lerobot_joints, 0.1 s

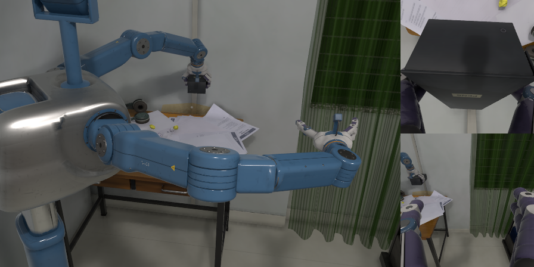R joints 166 75 80 22 -55 -17, 611 -453 463, 70 71 -6, 71 -70 7, 126, tips 0 -75 146, 12 74 147, -12 74 147. L joints 110 8 40 -30 -52 -31, 780 397 253, 29 39 -87, -79 62 1, 78, tips 0 49 145, 12 -46 146, -12 -46 147. Torso joints 753. Camera -249 -1022 978, 52 70 -49, 81 -59 2
{"right_j1.pos": 166.1, "right_j2.pos": 75.1, "right_j3.pos": 80.0, "right_j4.pos": 21.6, "right_j5.pos": -55.0, "right_j6.pos": -16.6, "right_grip.pos": 100, "right_thumb_x.pos": 0.0, "right_thumb_y.pos": -74.9, "right_thumb_z.pos": 145.6, "right_index_x.pos": 11.5, "right_index_y.pos": 73.7, "right_index_z.pos": 146.7, "right_middle_x.pos": -11.5, "right_middle_y.pos": 73.7, "right_middle_z.pos": 146.7, "left_j1.pos": 110.3, "left_j2.pos": 7.8, "left_j3.pos": 39.5, "left_j4.pos": -29.9, "left_j5.pos": -51.8, "left_j6.pos": -31.1, "left_grip.pos": 62, "left_thumb_x.pos": 0.0, "left_thumb_y.pos": 49.4, "left_thumb_z.pos": 145.0, "left_index_x.pos": 11.5, "left_index_y.pos": -46.0, "left_index_z.pos": 146.4, "left_middle_x.pos": -11.5, "left_middle_y.pos": -45.8, "left_middle_z.pos": 146.5, "t1.pos": 753.0}

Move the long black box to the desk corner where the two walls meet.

{"right_j1.pos": 166.3, "right_j2.pos": 75.5, "right_j3.pos": 80.2, "right_j4.pos": 20.7, "right_j5.pos": -54.7, "right_j6.pos": -16.0, "right_grip.pos": 100, "right_thumb_x.pos": 0.0, "right_thumb_y.pos": -74.9, "right_thumb_z.pos": 145.6, "right_index_x.pos": 11.5, "right_index_y.pos": 73.6, "right_index_z.pos": 146.8, "right_middle_x.pos": -11.5, "right_middle_y.pos": 73.6, "right_middle_z.pos": 146.8, "left_j1.pos": 110.8, "left_j2.pos": 7.9, "left_j3.pos": 40.8, "left_j4.pos": -30.5, "left_j5.pos": -50.7, "left_j6.pos": -30.4, "left_grip.pos": 50, "left_thumb_x.pos": 0.0, "left_thumb_y.pos": 17.4, "left_thumb_z.pos": 140.5, "left_index_x.pos": 11.5, "left_index_y.pos": -15.1, "left_index_z.pos": 141.4, "left_middle_x.pos": -11.5, "left_middle_y.pos": -14.9, "left_middle_z.pos": 141.4, "t1.pos": 777.1}
